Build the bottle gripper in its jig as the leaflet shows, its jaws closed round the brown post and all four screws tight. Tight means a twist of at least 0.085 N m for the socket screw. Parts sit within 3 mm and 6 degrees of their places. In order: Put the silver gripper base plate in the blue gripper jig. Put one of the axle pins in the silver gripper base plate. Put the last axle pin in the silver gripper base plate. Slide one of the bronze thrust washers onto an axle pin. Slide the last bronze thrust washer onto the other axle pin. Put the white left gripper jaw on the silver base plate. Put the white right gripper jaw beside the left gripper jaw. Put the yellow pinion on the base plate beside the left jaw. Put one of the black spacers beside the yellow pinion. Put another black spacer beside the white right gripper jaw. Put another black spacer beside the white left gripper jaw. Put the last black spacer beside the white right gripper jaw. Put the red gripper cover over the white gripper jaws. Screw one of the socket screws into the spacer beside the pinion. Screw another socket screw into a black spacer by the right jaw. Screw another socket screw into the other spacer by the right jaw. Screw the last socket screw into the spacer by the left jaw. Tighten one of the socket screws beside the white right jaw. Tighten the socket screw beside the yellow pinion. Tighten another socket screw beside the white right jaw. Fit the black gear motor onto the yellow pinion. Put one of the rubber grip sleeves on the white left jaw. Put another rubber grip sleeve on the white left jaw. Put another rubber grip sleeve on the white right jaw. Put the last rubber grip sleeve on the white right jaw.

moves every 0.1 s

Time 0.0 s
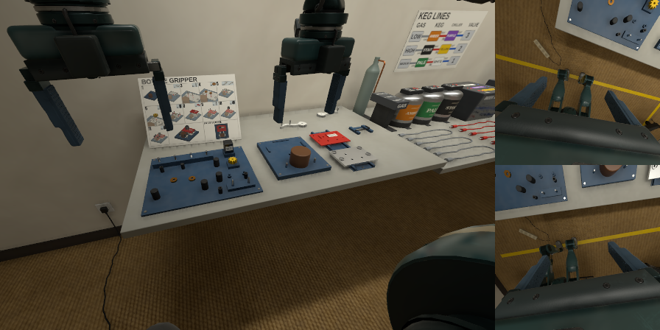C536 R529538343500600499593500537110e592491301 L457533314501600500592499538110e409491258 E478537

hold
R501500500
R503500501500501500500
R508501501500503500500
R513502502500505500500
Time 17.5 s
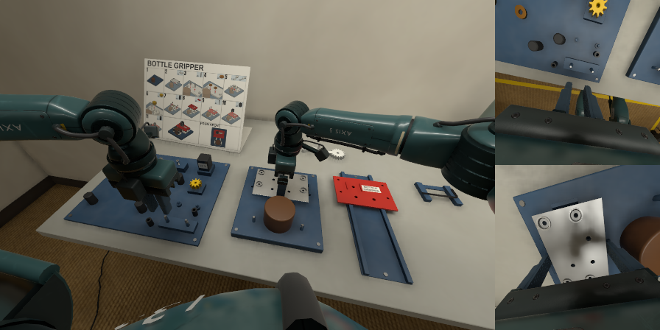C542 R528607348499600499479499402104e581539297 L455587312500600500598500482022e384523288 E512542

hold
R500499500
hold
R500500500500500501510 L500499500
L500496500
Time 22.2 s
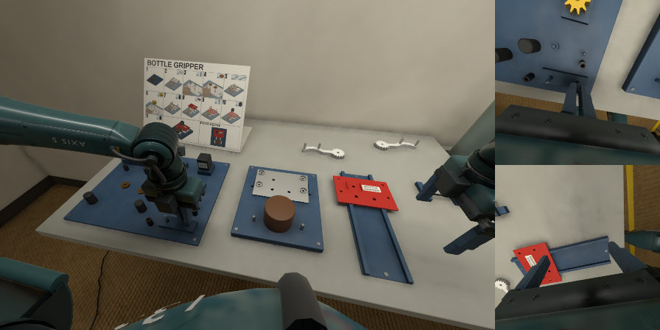C542 R598587304499600499478499403110e635532240 L464601315501600499598499481007e394523300 E512542

L522477511500500501500e521483514
L542482521e543480529
L554488526e554485533
L557493527e557493530
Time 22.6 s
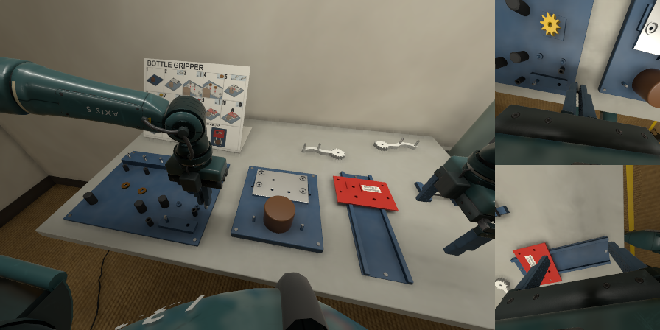C542 R598588304499600499478499403110e635532240 L476593321499600499598500481007e409516310 E512542

L558495528500500499500e557497525
L558497529e556500520
L558499529
L555502527
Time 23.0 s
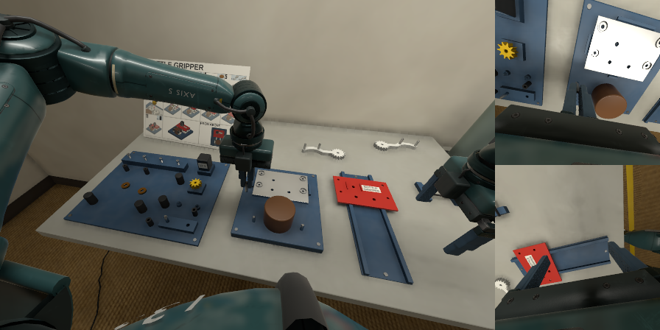C542 R598588304499600499478499403110e635532240 L504591335499600498598500481007e434516319 E512542

L546507523
L533512517
L518515510
L507514505
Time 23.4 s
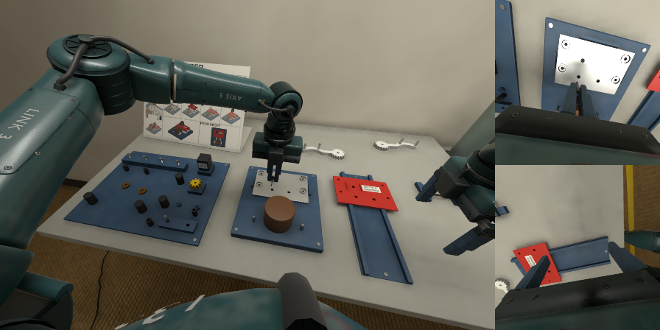C542 R598588304499600499478499403110e635532240 L518595342500600499598500481007e449522322 E512542

L501510502
L500505501
hold
L499501500
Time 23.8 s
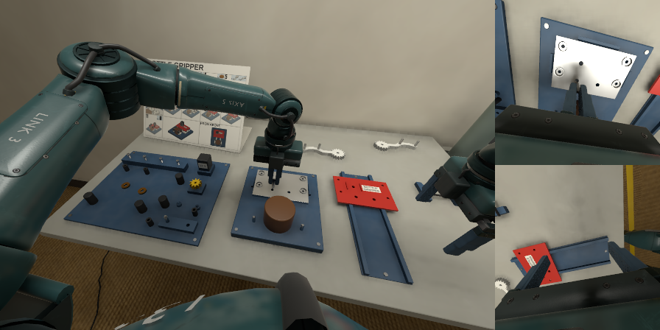C542 R598588304499600499478499403110e635532240 L519598343500600499598500481007e450523322 E512542

hold
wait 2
L500503501
L500505501
L500508500
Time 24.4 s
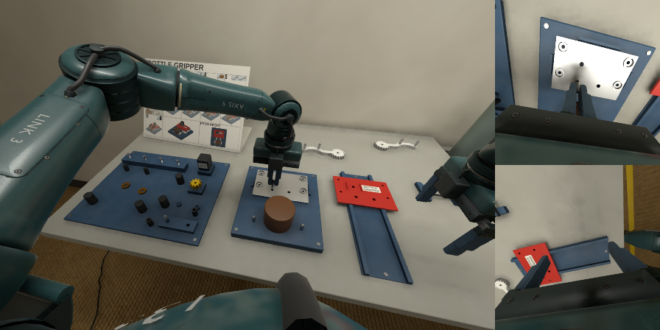C542 R598588304499600499478499403110e635532240 L519600343500600499598500481007e450524322 E512542

L500508500
L500507500
L500506500
hold
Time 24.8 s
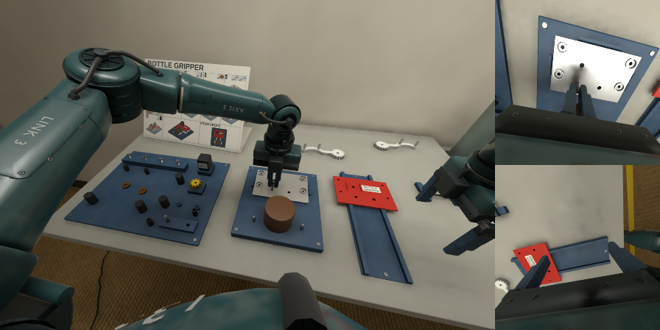C542 R598588304499600499478499403110e635532240 L519602344500600500598500481007e450525323 E512542

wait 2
L500505500
hold
R500500501 L500507500
L500510500
L500511500
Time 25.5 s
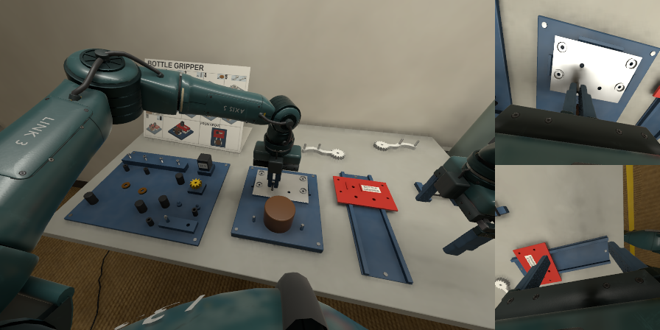C542 R598588304499600499478499403110e635532240 L519602344500600500598500481007e451526323 E512542

L500511500
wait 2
L500507500
L500506500
L500503500
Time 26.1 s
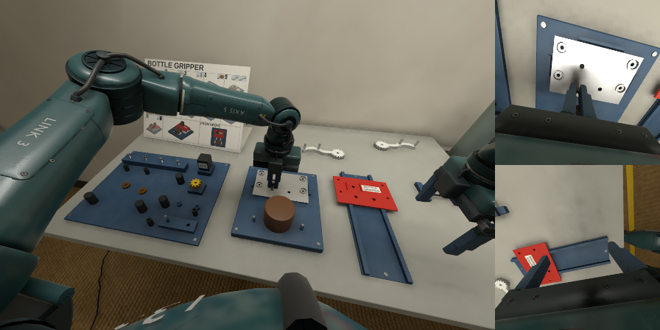C542 R598588304499600499478499403110e635532240 L519603344500600500598500481007e451526323 E512542

L500500500
L500498500
L500497500
hold
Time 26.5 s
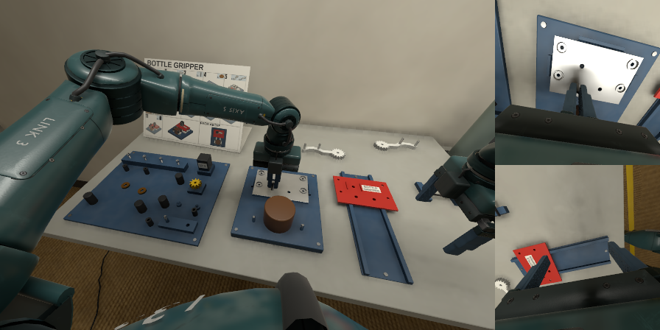C542 R598588304499600499478498403110e635532240 L519603343500600499598500481007e450526322 E512542

hold
hold
hold
L500500500
L500501500
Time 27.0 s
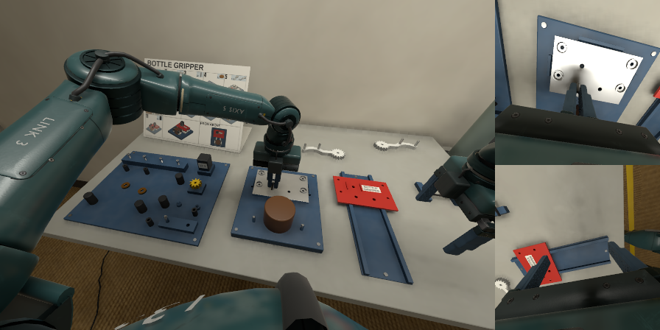C542 R598588304499600499478499403110e635532240 L519602343500600499598500481007e450526322 E512542

L500502500500499500513
hold
L500500500500500500500
hold
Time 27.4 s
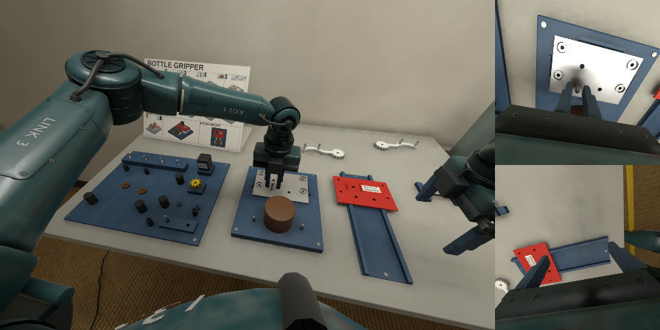C542 R598588304499600499478499403110e635532240 L519603344500600499598500482020e450526323 E512542

L500499500
L500496500
L499491500
L496483498e495488498
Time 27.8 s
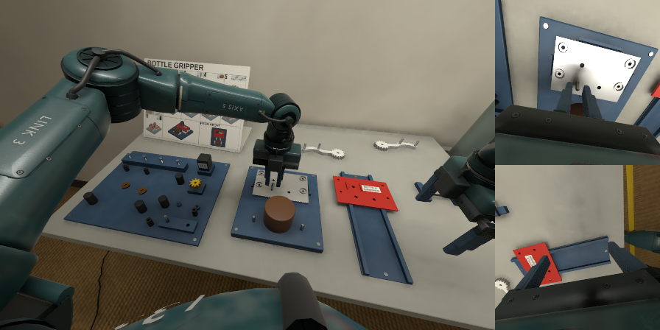C542 R597588304499600499478499403110e635532240 L519600343500600499598500482020e450525322 E512542

L490478496e488484497
L477480492e475483496
L464487487500500500503
L451494483
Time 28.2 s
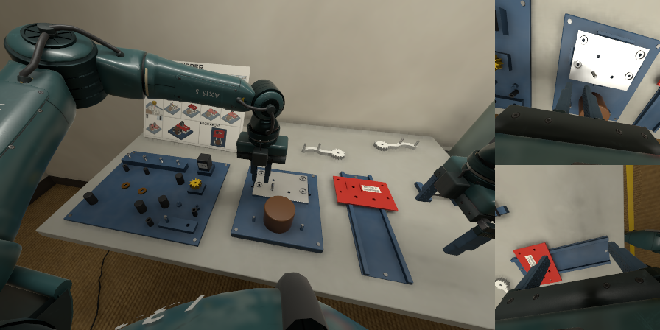C542 R598588304499600499478499403110e635532240 L507593339500600500598499482023e440518321 E512542

L445499480
L441501479
L440502478e443499478
L440504478e443501473
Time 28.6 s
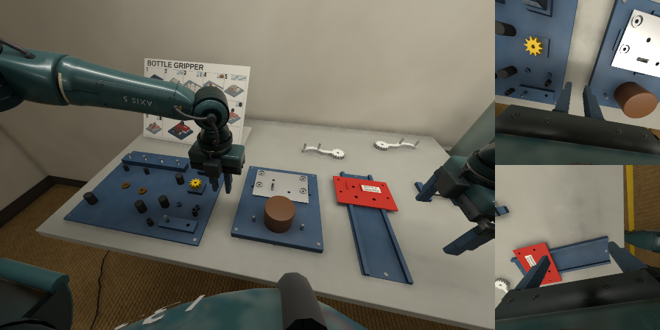C542 R598588304499600499478498403110e635532240 L482593330501600500598499482023e415517313 E512542

L442504479e445506469
L443505480e447511465
L445507480
L454510483
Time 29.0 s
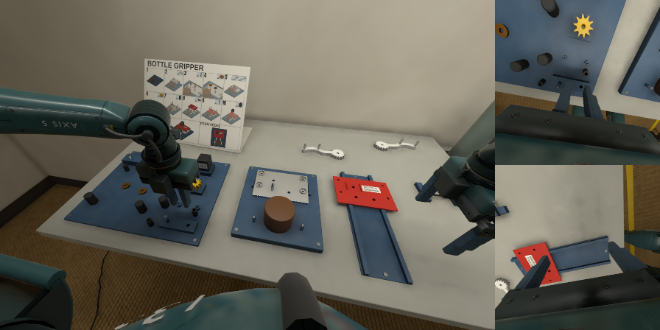C542 R598588304499600499478499403110e635532240 L459596321501600499598499482023e392522298 E512542

L464512487
L478512493
L489511497
L496507499e498506498
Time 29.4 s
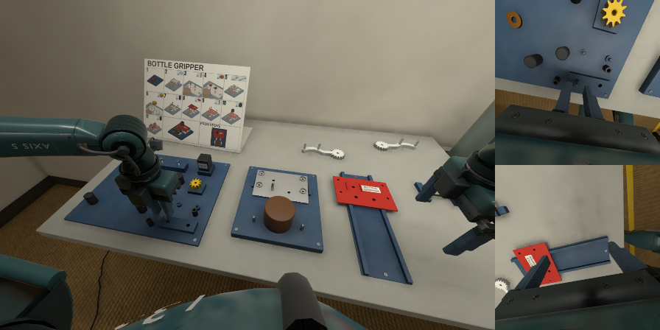C542 R598588304499600499478499403110e635532240 L451600318501600499598499481023e383527289 E512542

L499504500e499506500
Le500505501
hold
hold
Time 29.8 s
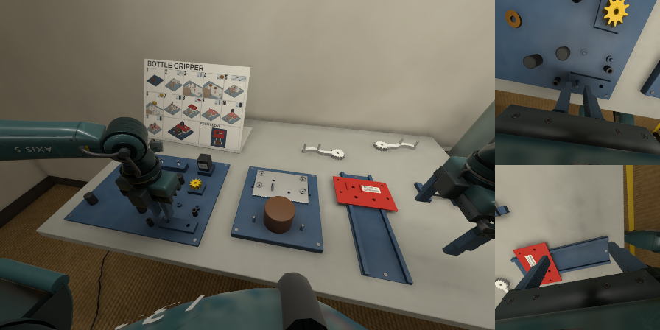C542 R598588304499600499478499403110e635532240 L451601318500600499598499482023e383529289 E512542

hold
hold
L500503500
L500506500
L500510500
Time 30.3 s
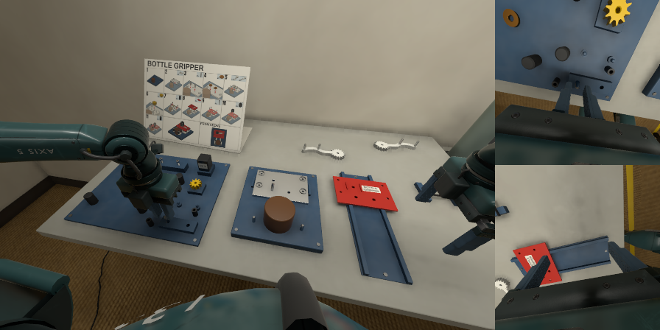C542 R597588304499600499478499403110e635532240 L451602318500600499598499481023e383530289 E512542

L500511500
L500508500
L500504500
hold
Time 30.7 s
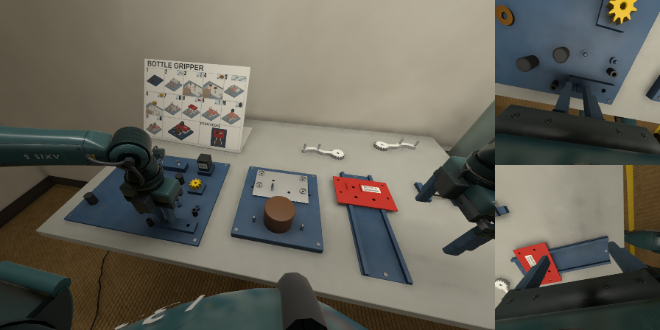C542 R598588304499600499478499403110e635532240 L451606318500600499598499482023e384531290 E512542

hold
L500500500500500500478
hold
hold
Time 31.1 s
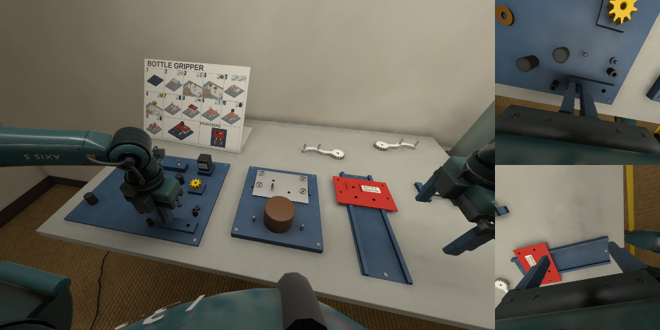C542 R598588304499600499478499403110e635532240 L450606318500600499598499482011e384531290 E512542

hold
hold
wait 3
L500496500
L500490500
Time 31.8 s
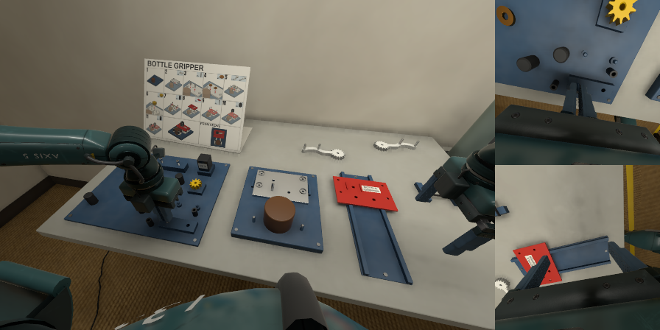C542 R598588304499600499478499403110e635532240 L451605318500600499598499482007e384531290 E512542

L500481499
L504476500
L521477506e516483517
L541481512
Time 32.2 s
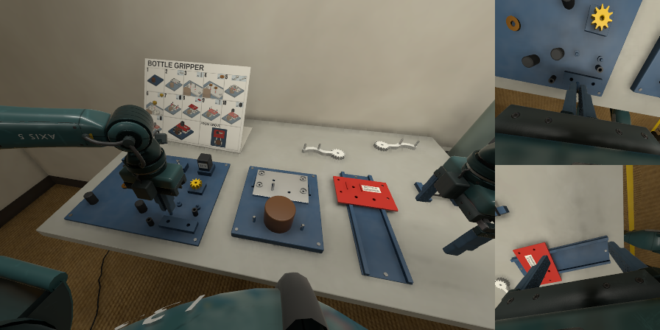C542 R598588304499600499478499403110e635532240 L457595320500600499598500482007e386526292 E512542

L553486516
L558491516
L560494516
L561495517e558490532
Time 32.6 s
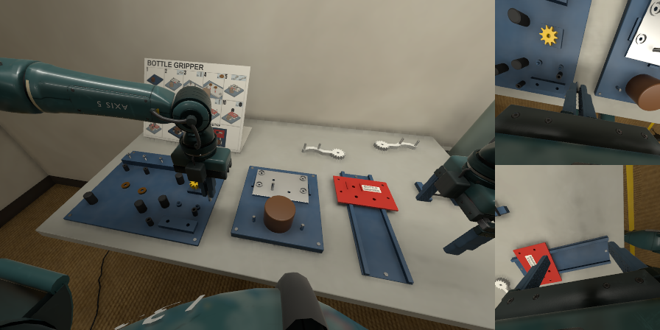C542 R598588304499600499478499403110e635532240 L481591327499600499598500482007e407519310 E512542

L561497517e559492526
L562497517
L561498517
L561498518
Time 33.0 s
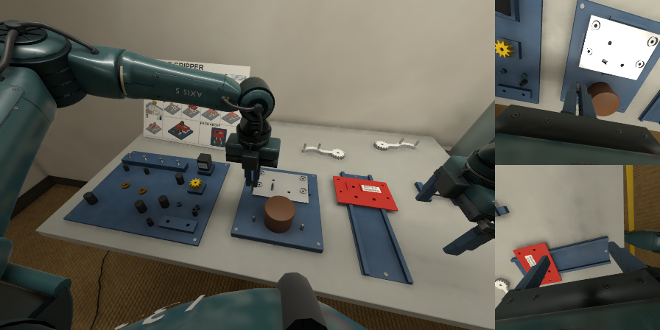C542 R598588304499600499478499403110e635532240 L507590334499600499598500482007e433518319 E512542

L559501517
L554504516
L542511513
L529517510
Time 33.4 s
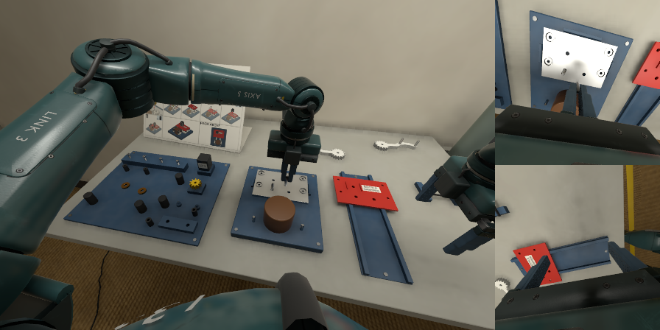C542 R597588304499600499478499403110e635532240 L528593340500600499598500481007e456522321 E512542

L514518506
L505515503
L501509501
L500504501
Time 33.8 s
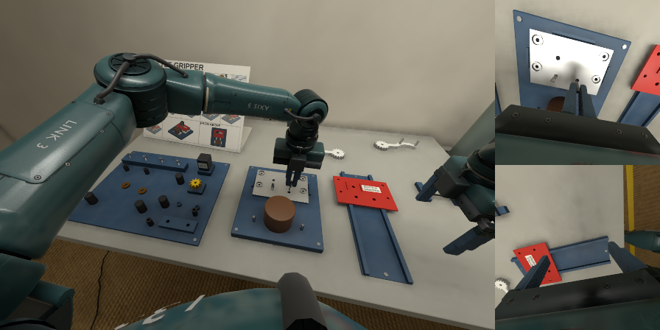C542 R598588304499600499478499403110e635532240 L531598341500600499598500481007e460526322 E512542

hold
L499501500
hold
hold
hold
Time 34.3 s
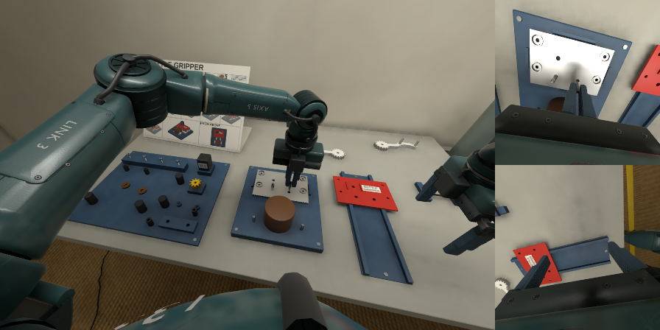C542 R598588304499600499478499403110e635532240 L531598341500600500598500482007e460527322 E512542

L500503501
L500505501e503500500
L501508500e503499499
L501508500e502503500
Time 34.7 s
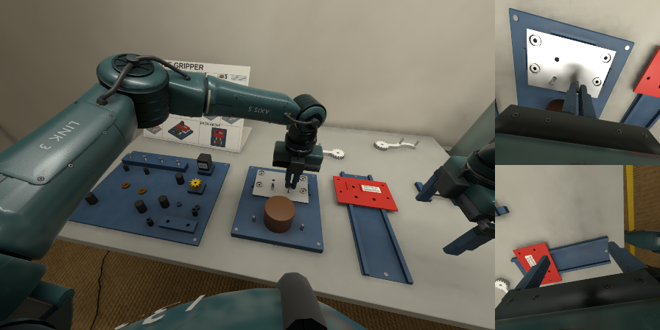C542 R598588304499600499478499403110e635532240 L531600341500600500598500482007e461527321 E512542

L500507500
L500506500
hold
hold
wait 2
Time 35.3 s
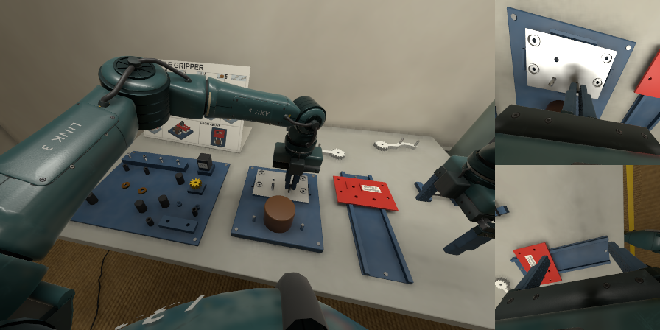C542 R598588304499600499478499403110e635532240 L531601342500600500598500482007e461527322 E512542

L500505500
L500507500
L500510500
L500511500
L500511500
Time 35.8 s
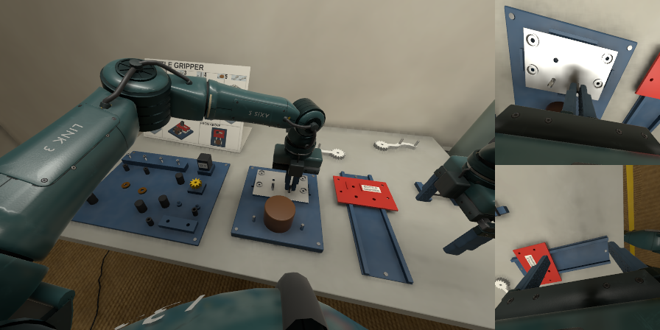C542 R598587304499600499478499403110e635532240 L531603342500600500598500482007e461528322 E512542

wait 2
L500507500
L500506500
L500503500
L500500500
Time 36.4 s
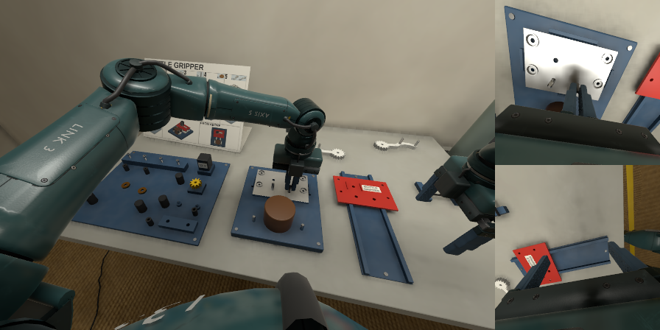C542 R598588304499600499478499403110e635532240 L531602341500600500598500482007e461528322 E512542

L500499500
L500498500
L500497500
hold
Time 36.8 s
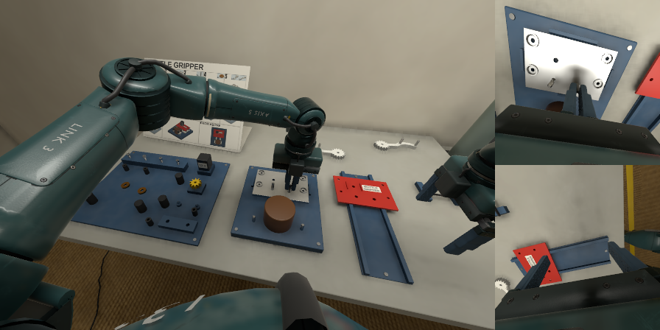C542 R598587304499600499478499403110e635532240 L531602341500600499598500482007e461528322 E512542

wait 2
L500500500
hold
L500501500
L500501500500500500513
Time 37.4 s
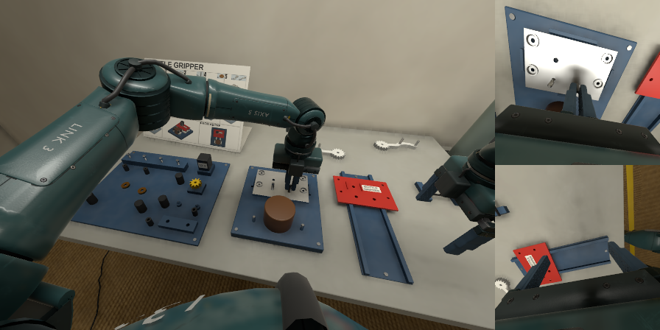C542 R598587304499600499478499403110e635532240 L531602341500600500598500482007e461528322 E512542

L500501500
hold
hold
L499500500
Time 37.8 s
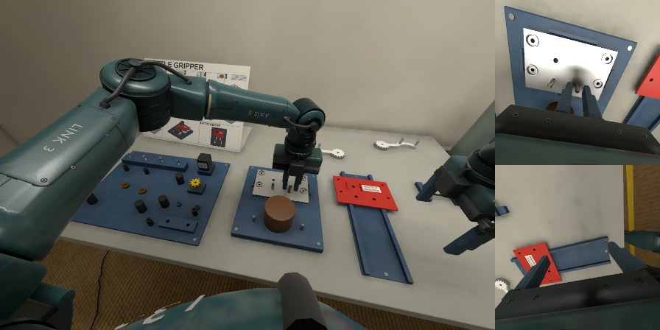C542 R598588304499600499478499403110e635532240 L531602341500600500598500482020e461528322 E512542

L499496500
L499491500
L497482500
L492477500500499500500
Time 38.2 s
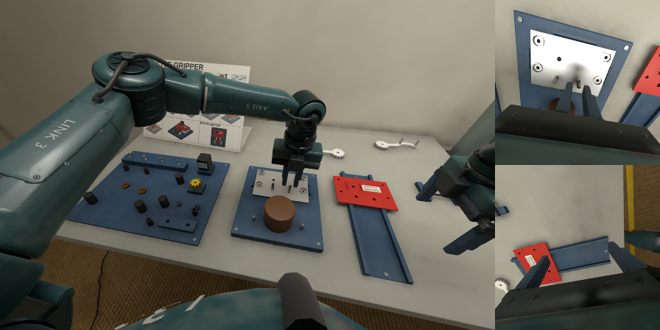C542 R597588304499600499478499403110e635532240 L530598341500600500598500482020e460526322 E512542

L479479501500497500500
L466487501500496500519
L453495502500495500500e456489500
L444502503500495501500
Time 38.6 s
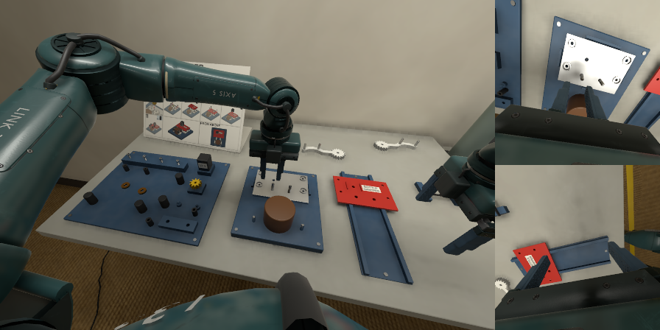C542 R597588304499600499478499403110e635532240 L514593342500600500599500488034e446521322 E512542

L440505503500495500500
L438506502499495500500
L439505502499495500500
L438505503500495501500e449500482
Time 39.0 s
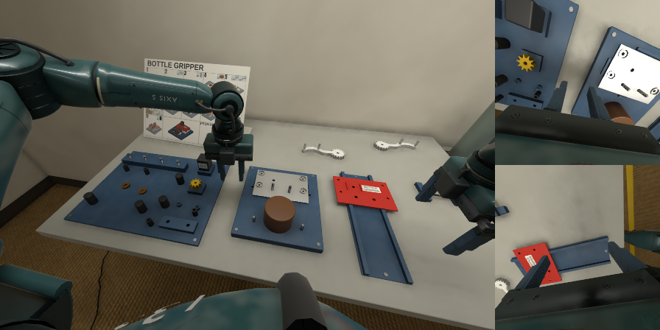C542 R598588304499600499478498403110e635532240 L487595343501600500600499495039e422521317 E512542

L437505503500495501500e451501478
L439505503500495501500e452505475
L439505503500495501500e455509473
L439505503499495500500e458508470
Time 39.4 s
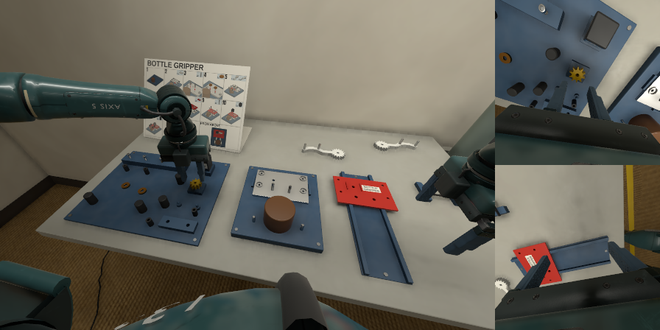C542 R598588304499600499478499403110e635532240 L464597344500600500600500502039e401523307 E512542

L439506502499495500500
L439507502500494501500
L441510502500494501500
L445513503500495501500
